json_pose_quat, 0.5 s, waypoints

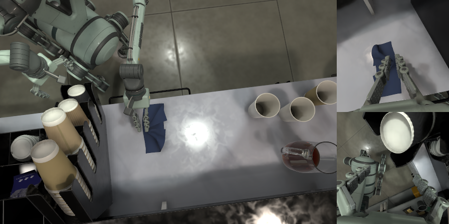R 399 -269 892, 0 0 -100, 0 -100 0, 116. L 728 -210 822, 45 -46 -76, -77 -64 -7, 14. Camera 860 -222 1786, -9 12 -99, 79 61 0
{"right": {"position": [0.399, -0.269, 0.892], "rotation": [0.000, -1.000, 0.000, 0.000], "gripper": 0.116}, "left": {"position": [0.728, -0.210, 0.822], "rotation": [0.115, 0.845, -0.409, 0.325], "gripper": 0.014}}

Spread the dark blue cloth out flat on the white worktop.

{"right": {"position": [0.400, -0.268, 0.892]}, "left": {"position": [0.729, -0.210, 0.825], "rotation": [0.115, 0.845, -0.409, 0.324]}}
